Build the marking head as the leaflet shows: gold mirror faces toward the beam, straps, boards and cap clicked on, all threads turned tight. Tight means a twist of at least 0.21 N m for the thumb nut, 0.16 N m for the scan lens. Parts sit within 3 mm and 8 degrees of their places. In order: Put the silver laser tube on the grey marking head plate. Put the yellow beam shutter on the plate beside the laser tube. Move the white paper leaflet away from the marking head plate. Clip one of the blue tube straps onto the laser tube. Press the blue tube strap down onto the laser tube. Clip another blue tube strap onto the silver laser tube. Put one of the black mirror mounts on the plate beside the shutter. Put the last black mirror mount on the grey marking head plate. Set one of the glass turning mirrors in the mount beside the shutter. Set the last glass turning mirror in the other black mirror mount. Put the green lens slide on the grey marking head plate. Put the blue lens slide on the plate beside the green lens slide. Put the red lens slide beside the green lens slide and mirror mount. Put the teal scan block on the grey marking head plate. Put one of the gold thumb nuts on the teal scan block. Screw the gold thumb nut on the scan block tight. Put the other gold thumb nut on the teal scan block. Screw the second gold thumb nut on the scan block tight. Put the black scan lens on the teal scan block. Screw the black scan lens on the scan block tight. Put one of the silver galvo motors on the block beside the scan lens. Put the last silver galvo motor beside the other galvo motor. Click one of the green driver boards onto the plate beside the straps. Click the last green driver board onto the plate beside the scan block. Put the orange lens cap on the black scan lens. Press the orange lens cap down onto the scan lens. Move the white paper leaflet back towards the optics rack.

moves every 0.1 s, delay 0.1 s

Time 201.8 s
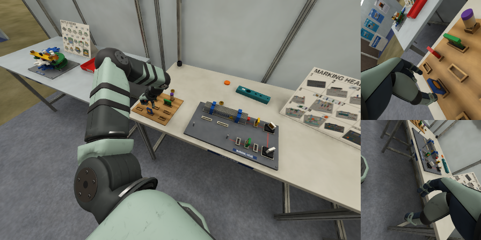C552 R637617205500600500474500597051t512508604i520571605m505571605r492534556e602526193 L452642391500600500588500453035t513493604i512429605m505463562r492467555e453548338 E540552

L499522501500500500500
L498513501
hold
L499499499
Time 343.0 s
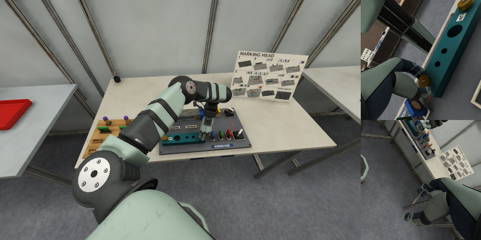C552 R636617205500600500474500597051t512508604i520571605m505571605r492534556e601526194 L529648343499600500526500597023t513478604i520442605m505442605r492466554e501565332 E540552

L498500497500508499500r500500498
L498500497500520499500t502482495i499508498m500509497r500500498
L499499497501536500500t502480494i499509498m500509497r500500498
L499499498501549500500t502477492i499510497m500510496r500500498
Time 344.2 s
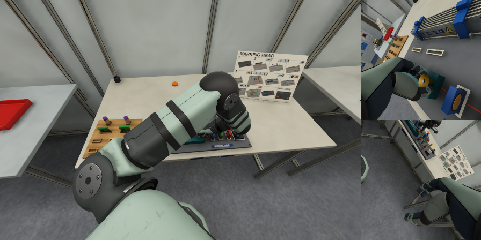C551 R636617205500600500474500597051t512508604i520571605m505571605r492534556e601526194 L529648343500600501591500458021t513477604i521443605m505444605r491465547e520546307 E540552

L498500500500558500500
L499500500500558500500
L499500499500557499500
L500500499500556499500
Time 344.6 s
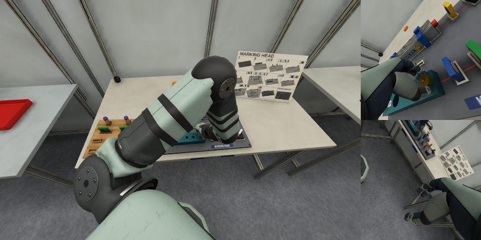C551 R636617206500600500474500597051t512508604i520571605m505571605r492534556e601526194 L529648343500600500528500404021t513477604i521443605m505444605r491464547e516538307 E540552

L500500499500551499500
L500500499500545499500
L500500499500540500500
L500500499500539500500
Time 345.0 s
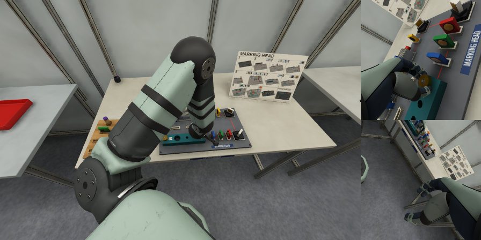C552 R637617205500600500474500597051t512508604i520571605m505571605r492534556e602526194 L530648342501600500456500410021t511476604i521443605m505443605r491464547e504532315 E540552

L500500499500540500500
L500500499500541499500t504479493i498512497m500511496r500499499
L500500499499546500500
L500500498500553500500
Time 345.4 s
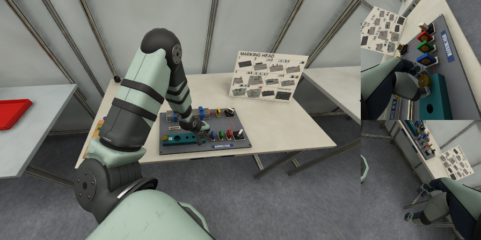C552 R637617205500600500474500597051t512508604i520571605m505571605r492534556e602527193 L530648342500600500414500449021t511477604i521443605m505444605r491464547e488533327 E540552

L500500498500557499500
L499500497500558499500t505478492
L499500497500558500500
L499500497500558501500
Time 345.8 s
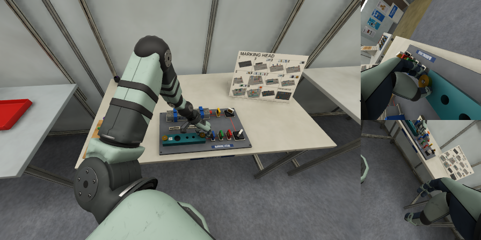C552 R637617205500600500474500597051t512508604i520571605m505571605r492534556e602526193 L530648342501600500403501525021t511477604i520444605m505444605r491464546e484539331 E540552

L499500497500550501500
L499500497500539500500
L498499497500531500500
L498499496500529501500
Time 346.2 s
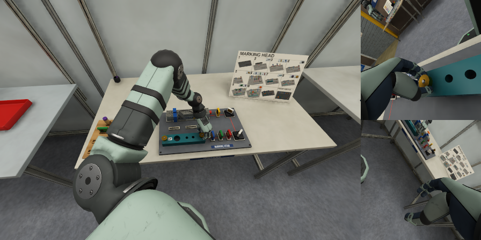C552 R636617205500600500474500597051t512508604i520571605m505571605r492534556e601526193 L529648342501600500444500583021t513478604i520443605m505445605r491464546e491547332 E540552

L498500497500528501500
L498500497500526501500
L497500497500522501500t500476491i498512496m500507497
L497500497500517500500
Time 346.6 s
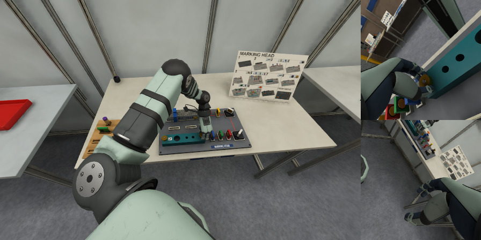C552 R636617205500600500474500597051t512508604i520571605m505571605r492534556e601526193 L529648342501600500482500598021t516478604i520443605m505446605r491464546e496553331 E540552

L497500497500510500500
L497500497500504501500t498477491
hold
Lt497477492
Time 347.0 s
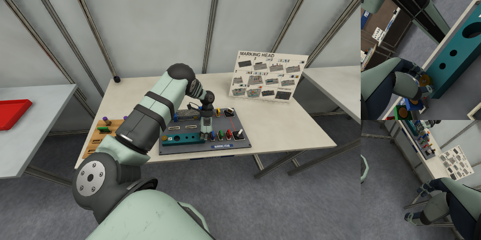C552 R636617205500600500474500597051t512508604i520571605m505571605r492534556e601526193 L529648342501600500499500600021t516478604i519443605m504446605r491464546e499555330 E540552

hold
L497500497500506500500t496477492
L497500497500515500500
L497500497500520501500
